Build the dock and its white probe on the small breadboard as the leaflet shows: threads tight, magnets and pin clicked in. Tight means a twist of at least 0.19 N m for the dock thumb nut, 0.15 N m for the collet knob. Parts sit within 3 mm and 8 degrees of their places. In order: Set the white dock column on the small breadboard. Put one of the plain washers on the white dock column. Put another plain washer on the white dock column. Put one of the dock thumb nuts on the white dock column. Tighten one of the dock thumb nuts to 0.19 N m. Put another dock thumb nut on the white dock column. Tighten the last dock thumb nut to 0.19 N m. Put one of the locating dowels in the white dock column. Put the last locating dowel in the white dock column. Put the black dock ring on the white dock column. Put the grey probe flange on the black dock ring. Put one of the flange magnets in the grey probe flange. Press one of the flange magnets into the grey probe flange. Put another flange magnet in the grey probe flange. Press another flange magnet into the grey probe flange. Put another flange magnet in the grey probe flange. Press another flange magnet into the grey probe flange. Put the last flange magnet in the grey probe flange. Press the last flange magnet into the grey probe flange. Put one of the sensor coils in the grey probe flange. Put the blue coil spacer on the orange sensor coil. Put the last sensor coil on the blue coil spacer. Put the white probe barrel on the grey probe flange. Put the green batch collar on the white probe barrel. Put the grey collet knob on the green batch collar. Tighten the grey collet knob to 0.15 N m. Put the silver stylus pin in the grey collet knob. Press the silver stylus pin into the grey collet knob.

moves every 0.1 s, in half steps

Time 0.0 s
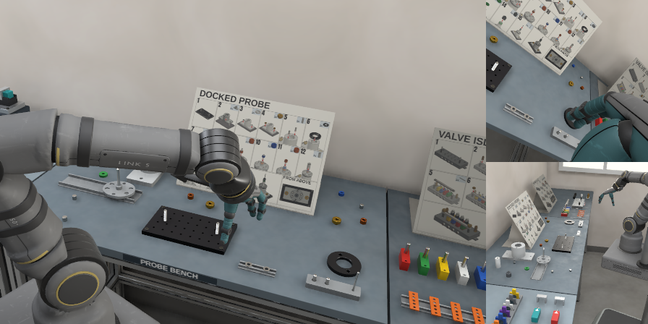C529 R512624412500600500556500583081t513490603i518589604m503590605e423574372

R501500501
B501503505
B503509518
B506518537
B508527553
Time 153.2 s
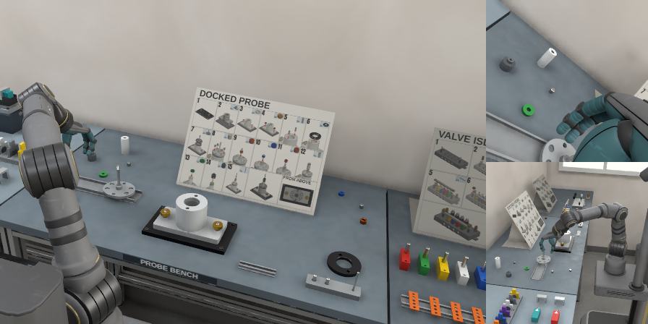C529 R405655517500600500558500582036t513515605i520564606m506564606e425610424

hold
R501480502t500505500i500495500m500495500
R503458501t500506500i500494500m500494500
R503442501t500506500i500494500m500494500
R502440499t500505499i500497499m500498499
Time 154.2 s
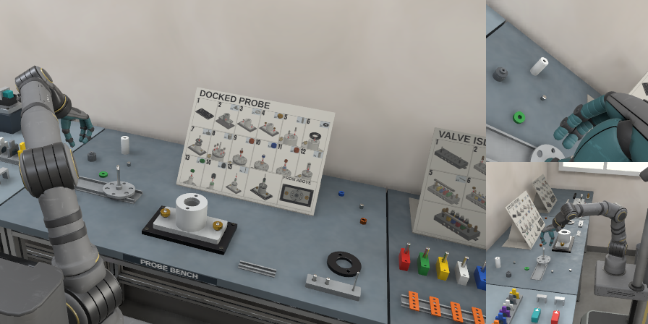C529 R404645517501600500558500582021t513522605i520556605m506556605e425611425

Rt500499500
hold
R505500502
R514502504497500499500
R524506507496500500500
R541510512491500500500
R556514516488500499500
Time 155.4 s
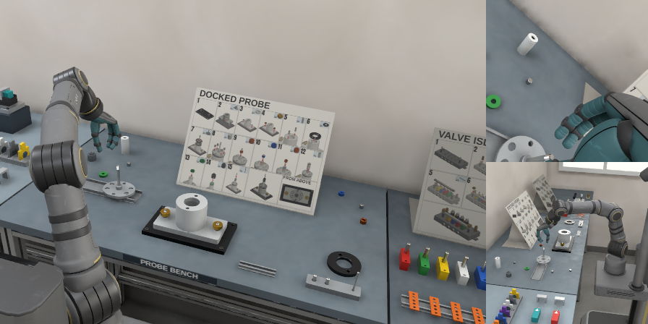C529 R424650522500599486557511582022t513522605i520557605m506557605e428611429

R647528512479494507500e540502529
R659530506480494509500e545504528
R669530498481494510500e548504527
R680530488482494514500e556504525
R687528477486492516500e560504520
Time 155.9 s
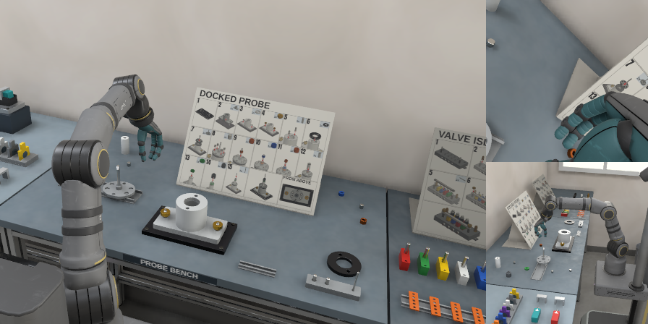C529 R453655522496596472552526581022t513522605i520557605m506557605e437612435

R694526465491492516500e567504514
R698524451495492516500e569504506
R698522438500492516500e572506500
R698520424504492516500e573504493
R696518412509492513500e573506484
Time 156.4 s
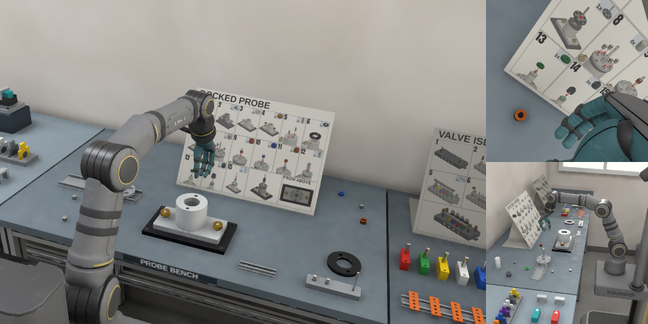C529 R490660512486594468544535583022t513522605i520557605m506557605e450613436

R689516400512492510500e573504475
R682512387517494507500e569506468
R671510379520496503500e565504461
R662506371521496500500e561504456
R648504365520498496500e554504453
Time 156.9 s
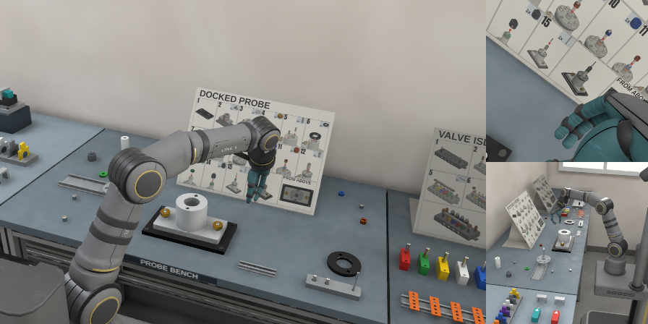C529 R522663494482596477539529587022t513522605i520557605m506557605e463614430

R635502362520498491500e548504450
R620500364521500489500e540504447
R606498367520500487500e534504448
R593496372518502486500e528504451
R579496381515502485500e523502454
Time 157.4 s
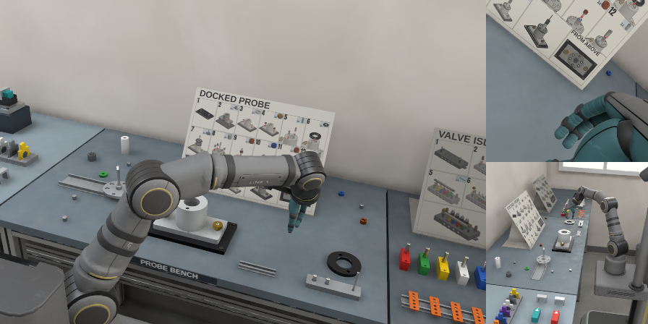C529 R548663465489599491540512591022t513522605i520557605m506557605e472615420

R567496392512504484500e516502458
R554496406510504485500
R541496419509504486500
R531496436506502490500
R521498455505502493500
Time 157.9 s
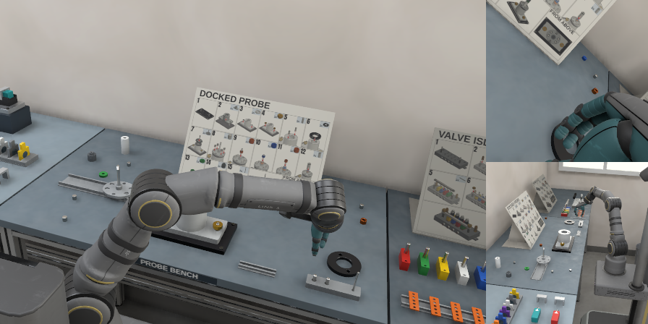C529 R559662447498600499542502591022t513522605i520557605m506557605e474615413

R513498473
hold
hold
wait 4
R497500504
hold
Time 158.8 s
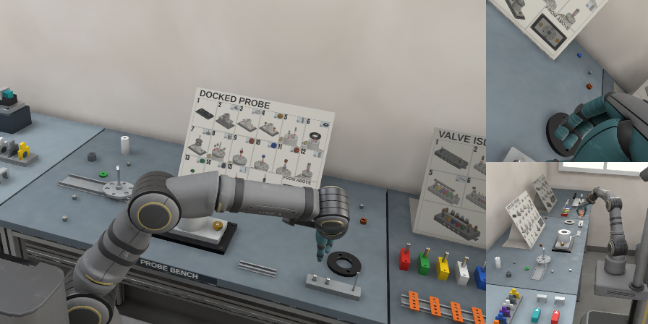C529 R561662444500600500543500590022t513522605i520557605m506557605e474615412

hold
hold
hold
R500516500
R500532500
R500544500
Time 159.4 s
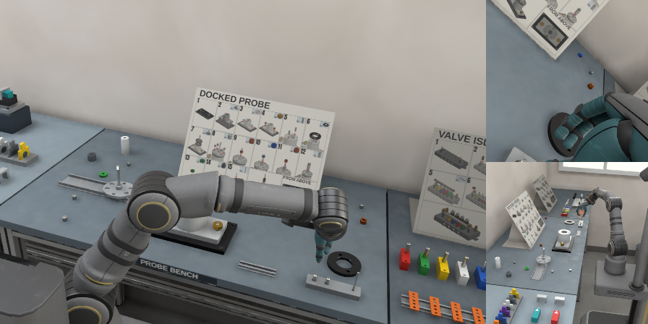C529 R560664444500600500543500590022t513522605i520557605m506557605e474615412

R500544500
R500532500
hold
hold
hold
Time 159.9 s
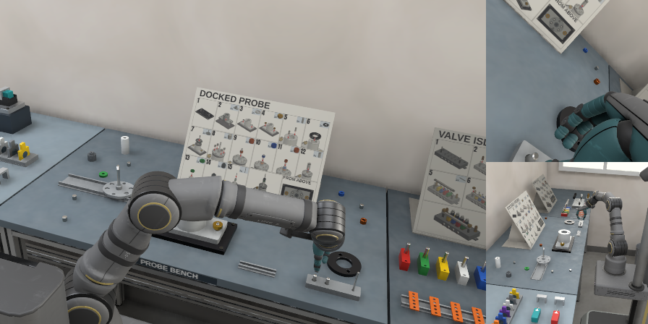C529 R560670444500600500543500590022t513522605i520557605m506557605e474615412

hold
R496516502
R493530504499498498500
R493546504
R495550503
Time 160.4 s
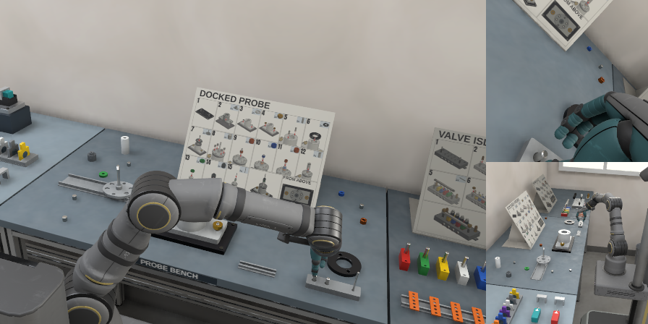C529 R560673444500600500542500591022t513522605i520557605m506557605e474615412

R496546502
R499538503
R499524503
hold
hold
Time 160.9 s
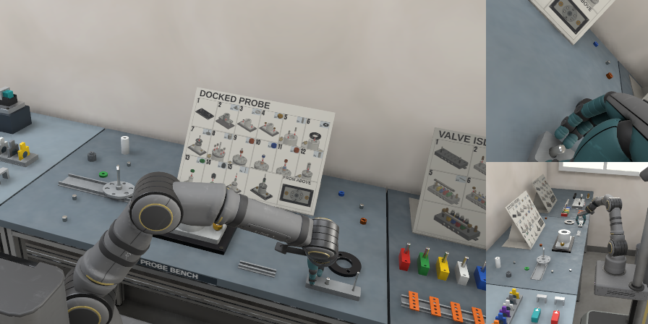C529 R559680444501600500542500591022t513522605i520557605m506557605e475616412

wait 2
Rt500506500i500496500m500495500
hold
Rt500506500i500496500m500495500
Rt500505500i500496500m500495500
Rt500504500i500496500m500495500
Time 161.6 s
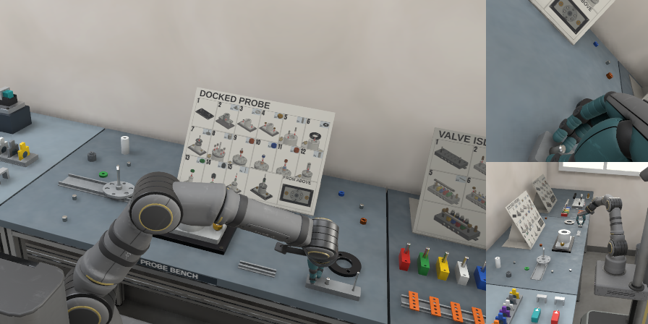C529 R559680444501600500542500591010t513529605i520552605m506551605e475616412

Ri500496500
Rt500502499i501500500m500499499
Rt500506498i500498500m499497499
Rt501510497i499496499m499495498
Rt500507498i499497499m500496499
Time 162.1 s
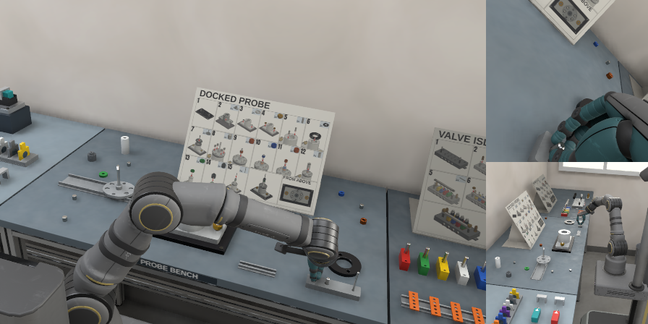C529 R559680444501600500542500591000t513534604i520549605m505545604e475616412

Rm500498499
Ri499496499
Rt501503499m500501500
hold
Rt501502500i500497499
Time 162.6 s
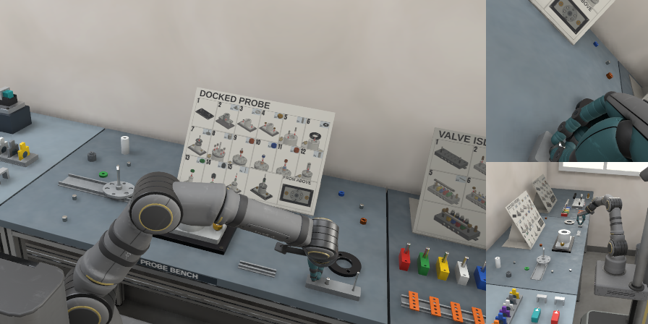C529 R559680444501600500542500591000t513535603i520549605m505545604e475616412

Ri500498499
hold
hold
R500474500t500501500m500500501
R497448506t501500500i500499500m500501501
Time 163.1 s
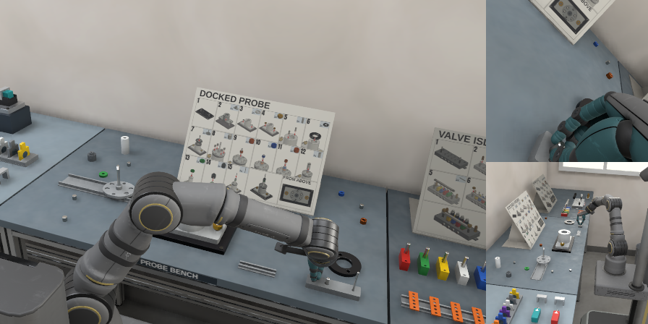C529 R559680444501600500542500591000t513535604i520549605m505545604e475616412

R479428538
R462426577
R442436617t500499500
R427448640
R416458649
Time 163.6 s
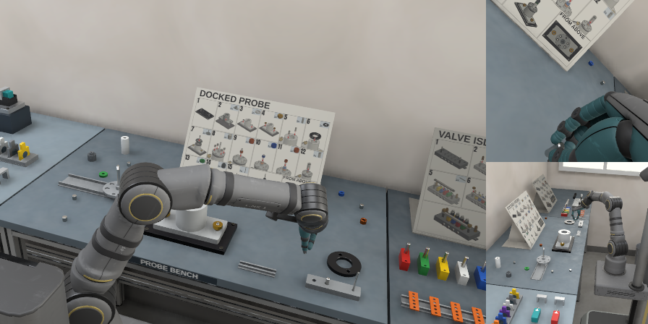C529 R554668455501600500542500591002t513533604i520549606m505546605e468612415

R404462648
R390462638
R374460621
R357460597
R344460574
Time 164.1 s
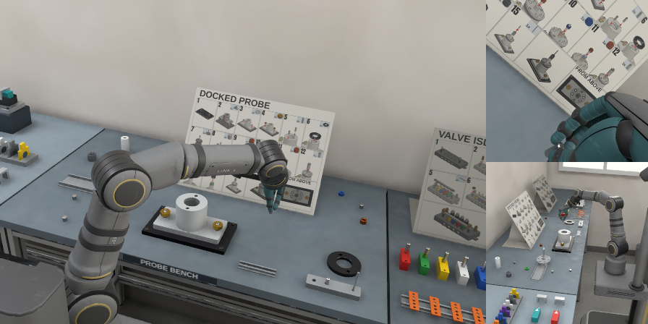C529 R531660484501600500542500591002t513533604i520549605m505546605e457609417

R334462550
R329464532
R330468518
R340478510e408502447
R370498506
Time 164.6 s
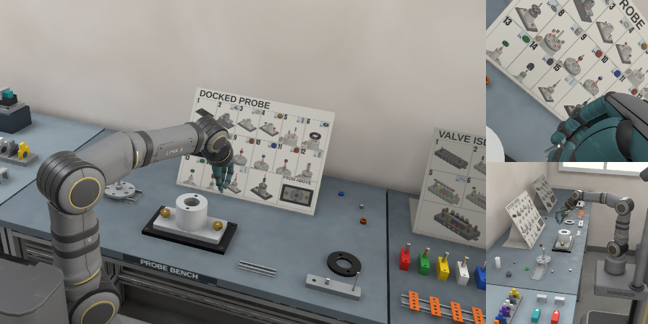C529 R499653491501600500542499591002t513533604i520549605m505546605e438607408

R405516505
R447522503
R476516502
hold
hold
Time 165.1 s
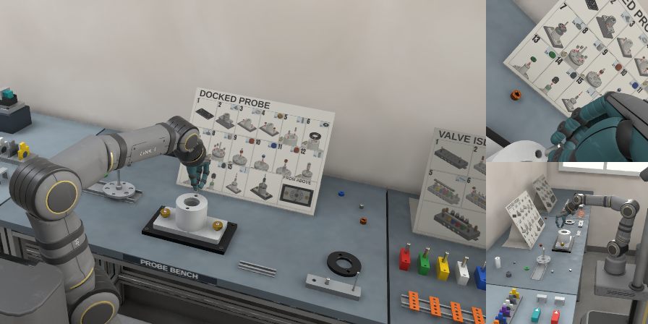C529 R487655492501600500542500591002t513533604i520549605m505546605e431608404

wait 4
R503500501
hold
hold
R499506503502500499500
R495512503503500496500
hold
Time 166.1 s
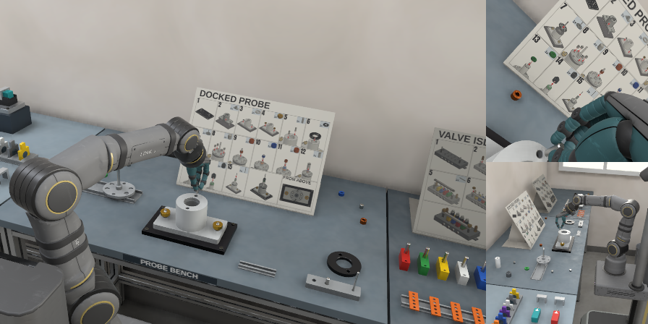C529 R487656492501600500542500591002t513533604i520549605m505546605e431608404

hold
hold
hold
R501506502
R498514501
